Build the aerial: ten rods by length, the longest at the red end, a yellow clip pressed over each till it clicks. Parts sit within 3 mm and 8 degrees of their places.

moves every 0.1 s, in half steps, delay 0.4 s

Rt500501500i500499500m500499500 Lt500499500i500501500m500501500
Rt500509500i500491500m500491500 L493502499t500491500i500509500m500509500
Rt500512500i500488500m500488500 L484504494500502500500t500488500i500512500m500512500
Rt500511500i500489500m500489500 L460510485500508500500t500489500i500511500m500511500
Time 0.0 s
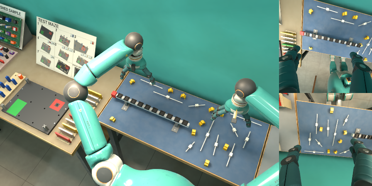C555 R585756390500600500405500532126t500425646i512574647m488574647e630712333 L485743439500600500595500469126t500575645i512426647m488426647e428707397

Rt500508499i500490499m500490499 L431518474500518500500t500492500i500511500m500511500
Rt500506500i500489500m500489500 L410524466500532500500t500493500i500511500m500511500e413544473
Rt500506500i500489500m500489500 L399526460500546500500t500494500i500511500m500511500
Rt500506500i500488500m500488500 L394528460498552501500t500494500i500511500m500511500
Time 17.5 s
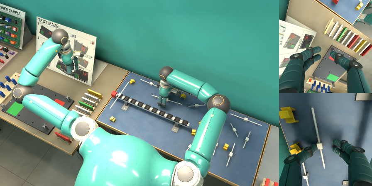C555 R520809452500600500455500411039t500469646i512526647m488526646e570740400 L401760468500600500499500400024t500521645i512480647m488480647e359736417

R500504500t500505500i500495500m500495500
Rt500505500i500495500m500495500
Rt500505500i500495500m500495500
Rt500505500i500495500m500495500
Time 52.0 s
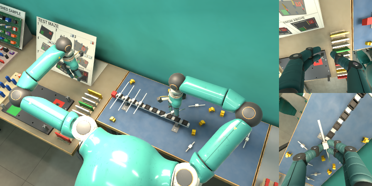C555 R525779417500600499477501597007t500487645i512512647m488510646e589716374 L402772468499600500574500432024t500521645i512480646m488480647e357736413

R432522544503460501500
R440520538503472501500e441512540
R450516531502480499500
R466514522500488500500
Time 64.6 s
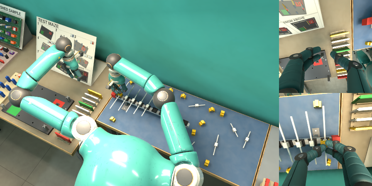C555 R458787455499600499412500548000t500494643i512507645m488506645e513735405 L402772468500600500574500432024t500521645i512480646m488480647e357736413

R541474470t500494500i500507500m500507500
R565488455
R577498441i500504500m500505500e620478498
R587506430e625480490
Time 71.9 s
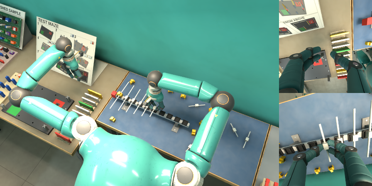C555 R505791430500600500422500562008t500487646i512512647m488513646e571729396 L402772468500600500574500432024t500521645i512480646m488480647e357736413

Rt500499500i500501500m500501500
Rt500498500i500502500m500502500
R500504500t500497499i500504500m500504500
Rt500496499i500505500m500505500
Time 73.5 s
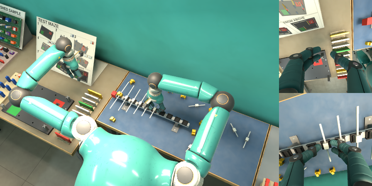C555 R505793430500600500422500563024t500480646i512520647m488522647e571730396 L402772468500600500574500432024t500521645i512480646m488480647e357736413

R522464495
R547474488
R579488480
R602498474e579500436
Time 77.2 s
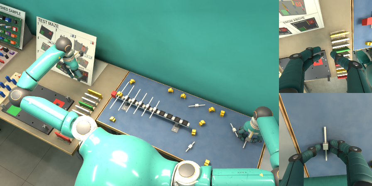C555 R617810393500600500415500552023t500479646i512520647m488520647e612739321 L402772468500600500574500432024t500521645i512480646m488480647e357736413

Rt500506500i500495500m500495500
Rt500502499i500499500m500499500
Rt500505497i500497498m500497498
R496502502t500509496i500495497m500495497
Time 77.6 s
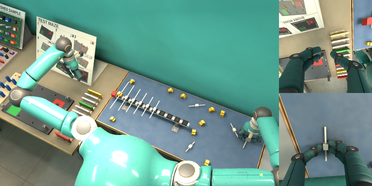C555 R618810393500600500415500552013t500484646i512514647m488514647e612739321 L402772468500600500574500432024t500521645i512480646m488480647e357736413

R492490501t500511496i500493497m500493497
R481476506
R458464514
R431460522
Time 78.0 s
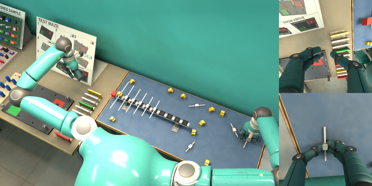C555 R618810393500600500415501552010t500484646i512512647m488512647e612739321 L402772468500600500574500432024t500521645i512480646m488480647e357736413

R408462530
R397466533501498502500e499488542
R393468535501496502500
R391468536
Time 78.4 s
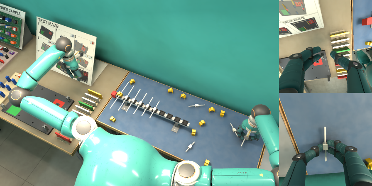C555 R613806395500600500414500552008t500486646i512512646m488512646e612738321 L402772468499600500574500432024t500521645i512480646m488480647e357736413

R390470534500498500500
R390470534498496501500
R389472535499496503500e480484588
R389474537501496502500e474480588
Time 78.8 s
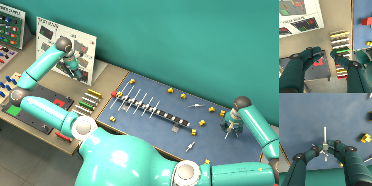C555 R592798401500600500414500551008t500486646i512512646m488512646e612736330 L402772468499600500574500432024t500521645i512480646m488480647e357736413

R389476535e466478590
R390478534501496502500
R390480534
R389480535499496503500
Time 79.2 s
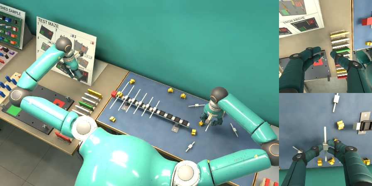C555 R568792409500600500413500549008t500486646i512512646m488512646e609734347 L402772468499600500574500432024t500521645i512480646m488480647e357736413

R387486536
R390492534500498500500e428486583
R404500530500498500500e430486569
R423508524e442494552
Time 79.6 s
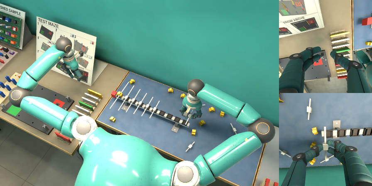C555 R545787416500600500411500547008t500486646i512512646m488512646e600730367 L402772468499600500574500432024t500521645i512480646m488480647e357736413

R450516516501498502500
R473520508
R490514502
hold
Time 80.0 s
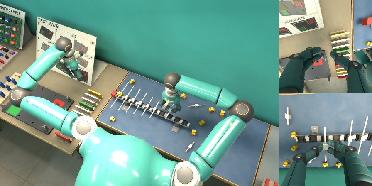C555 R521785423501600500411501545008t500486646i512512646m488512646e585727385 L402772468499600500574500432024t500521645i512480646m488480647e357736413

hold
hold
R500508500
R500518500
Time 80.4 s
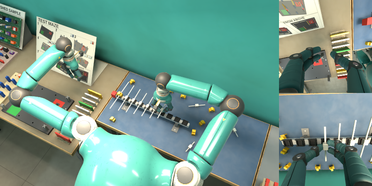C555 R514788425500600500410500544008t500486646i512512646m488512646e579728390 L402772468499600500574500432024t500521645i512480646m488480647e357736413

R500520500
R500514500
R500510500
R500508500t500506497i500495498m500495498
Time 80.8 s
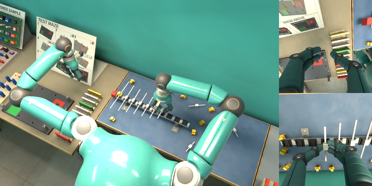C555 R514789425500600500410500544008t500486646i512512646m488512646e580728390 L402772468500600500574500432024t500521645i512480646m488480647e357736413

R500506500t500502499i500498499m500498499
Rt500499500i500501500m500501500
R500502500t500498500i500502500m500502500
Rt500497500i500504500m500504500
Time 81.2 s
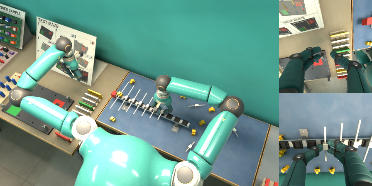C555 R514792425500600500410500544008t500486646i512512646m488512646e580730391 L402772468500600500574500432024t500521645i512480646m488480647e357736413

Rt500496500i500505500m500505500
Rt500496499i500507500m500507500
Rt500497500m500507501
Rt500499500m500504501
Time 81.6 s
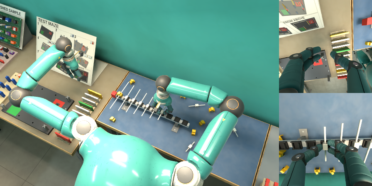C555 R514793425500600500410500544011t500484646i512513646m488513646e580731391 L402772468500600500574500432024t500521645i512480646m488480647e357736413

Ri500501500m500501500
Ri500499500m500499500
hold
hold
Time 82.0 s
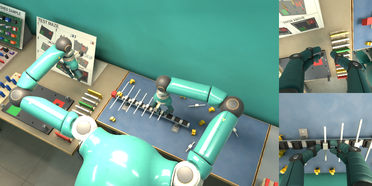C555 R514793425500600500410500544022t500480645i512519646m488519647e580731391 L402772468500600500574500432024t500521645i512480646m488480647e357736413

R500480500
R503462501t500499500i500501500m500501500
R519462509502502499500
R542476516500508500500
R571496527500526500500e534498469
R595516536500544500500e542510466
R605528538500556500500e542516466
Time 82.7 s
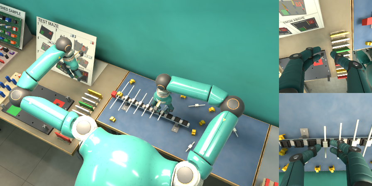C555 R514789426500600500410500544022t500480646i512519646m488519647e580729390 L402772468500600500574500432024t500521645i512480646m488480647e357736413

R605536538499564498500e537520470
R603538539499568498500e531522475
R601538538500568500500e527520477
R587536533500566500500e519514483
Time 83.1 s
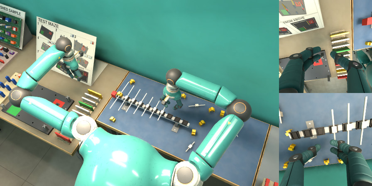C555 R528787431500600500420499560024t500479646i512520646m488520647e586729385 L402772468500600500574500432024t500521645i512480646m488480647e357736413

R571530527502560499500
R548524518501542497500
R528518509499524498500
R513512505500512500500
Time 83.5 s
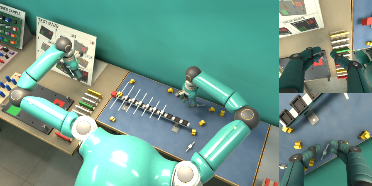C555 R550795439499600500457500590024t500479646i512520646m488520647e593734379 L402772468500600500574500432024t500521645i512480646m488480647e357736413

hold
hold
hold
R499512503
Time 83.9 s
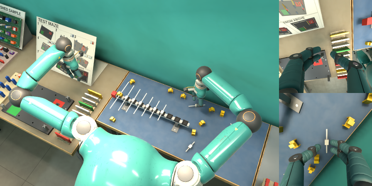C555 R562801444500600500489500599024t500479646i512520646m488520647e595736378 L402772468500600500574500432024t500521645i512480646m488480647e357736413

R500528504500502500500
R502534504
R501530502
R500522500
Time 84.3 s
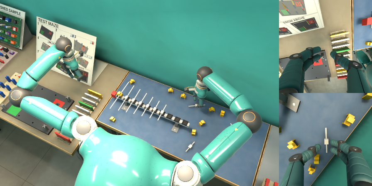C555 R562801444500600500491500600024t500479646i512520646m488520647e595736378 L402772468500600500574500432024t500521645i512480646m488480647e357736413

R500516500t500504500i500497500m500496500
R500510500t500505500i500496500m500495500
R500506500t500505500i500496500m500495500
Rt500505500i500496500m500495500
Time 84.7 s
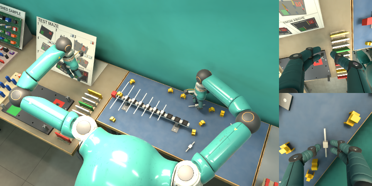C555 R562808445500600500492500600024t500479646i512520646m488520647e595740379 L402772468500600500574500432024t500521645i512480646m488480647e357736413

Rt500505500i500496500m500495500
Rt500505500i500496500m500495500
Rt500501500i500495500m500497500
Rt500503499i500499500m500498499
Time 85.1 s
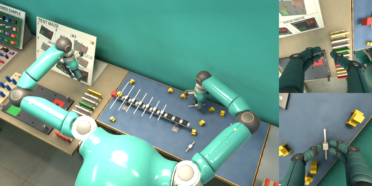C555 R562810445500600500492500600015t500484646i512516646m488516647e595741379 L402772468500600500574500432024t500521645i512480646m488480647e357736413

Rt500507497i500497498m500495498
R500498500t500510496i500495498m500493497
R495484498500498500500i500494497
R489468494500492500500t500509496i500493497m500493497
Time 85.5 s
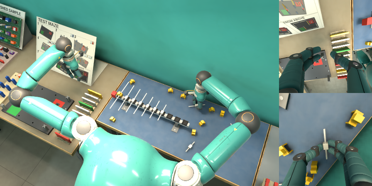C555 R562810445500600500492500600010t500486646i512514647m488513647e595741379 L402772468500600500574500432024t500521645i512480646m488480647e357736413

R467452484500476500500m500493497
R442442474500458500500i500493498e489464500
R420438464500444500500
R407442454500436500500
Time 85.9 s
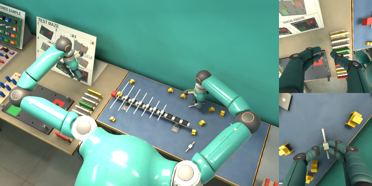C555 R562807444500600500491500600007t500488645i512514646m488512647e595740379 L402772468499600500574500432024t500521645i512480646m488480647e357736413

R401450446500434500500
R403458441500434500500
R416472441498436501500e478478514
R432484447498442501500
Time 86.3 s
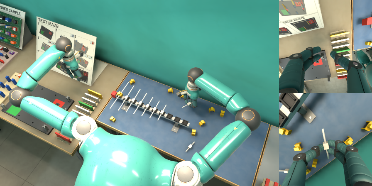C555 R548795438500600501458499591007t500488645i512513646m488512646e594734379 L402772468500600500574500432024t500521645i512480646m488480647e357736413

R454498461498458501500
R473506475500476500500
R486506489501488502500
R496502495
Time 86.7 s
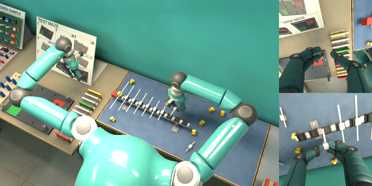C555 R529788425500600500421500561007t500488645i512513646m488512646e589729381 L402772468500600500574500432024t500521645i512480646m488480647e357736413

R500500500498500501500
hold
hold
R502504499500512500500
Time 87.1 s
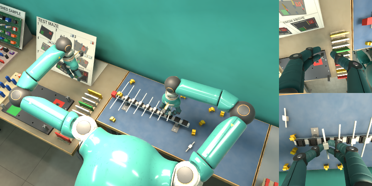C555 R524788421500600501412500547007t500488645i512513646m488512646e588728383 L402772468499600500574500432024t500521645i512480646m488480647e357736413

R502506499500520500500
R503510501500516500500
R503512501500510500500
R500514500
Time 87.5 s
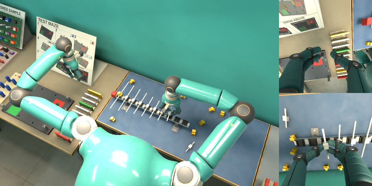C555 R524788421500600500412500548007t500488645i512513646m488512646e588729383 L402772468500600500574500432024t500521645i512480646m488480647e357736413

R500514500
R500512500
R500508500t500506498i500494498m500495498
R500506500t500502499i500498499m500498499
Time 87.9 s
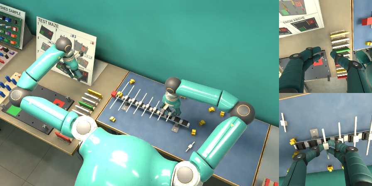C555 R524791421500600500418500557007t500488645i512513646m488512646e588729383 L402772468500600500574500432024t500521645i512480646m488480647e357736413

Rt500499500i500501500m500501500
Rt500498500i500502500m500502500
Rt500497500i500504500m500504500
Rt500496500i500505500m500505500
